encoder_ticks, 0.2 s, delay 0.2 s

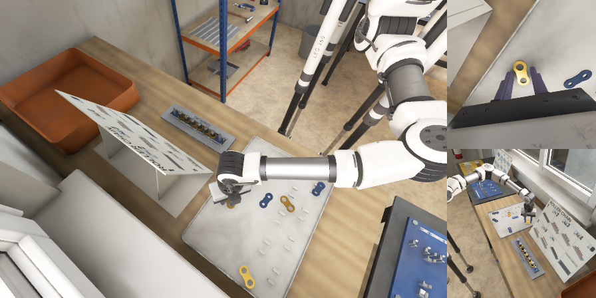R joints -32 90 107 95 92 72 61, 749 -127 818, 1 0 -100, -82 57 -1, 36. Torso joints 680. Base. Camera 928 -23 1473, -42 -30 -86, -58 81 0
1679,3072,3269,3133,3094,2873,2748,36,680,0,0,2048

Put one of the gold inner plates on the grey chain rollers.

1679,3072,3269,3133,3094,2873,2748,0,680,0,0,2048
